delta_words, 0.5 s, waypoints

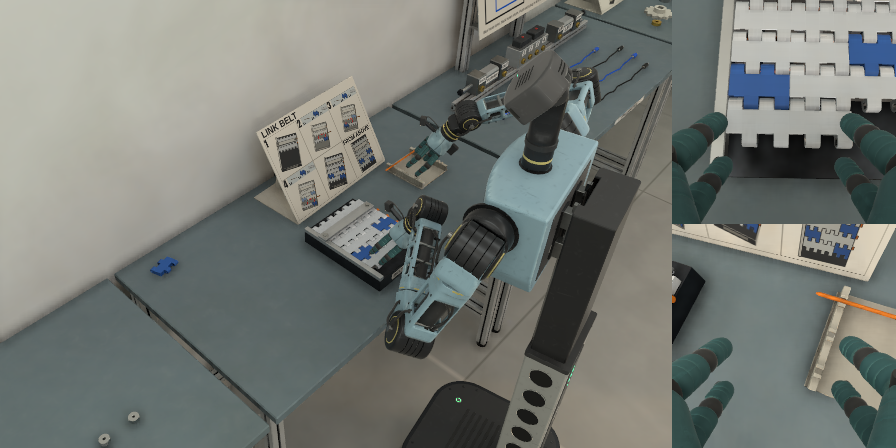R 249 1204 1617, -56 82 14, 36 8 93, 75, tips 19 -44 131, 19 47 131, -19 45 131, -19 -47 131. L 142 1229 1269, -37 86 34, 68 0 73, 79, tips 19 47 132, 19 -48 131, -19 -48 131, -19 48 131. Base. Camera 1327, 0 67 74, 100 0 0

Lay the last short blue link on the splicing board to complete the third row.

R right 10 away 10 tipnear 10 cw 23 tipright 2 close 41t500523500i500479500m500478500r500521500 L left 136 up 11 away 1 tipaway 2 ccw 5 tipleft 3 open 1t500500500i500500500m500500500 B500500500
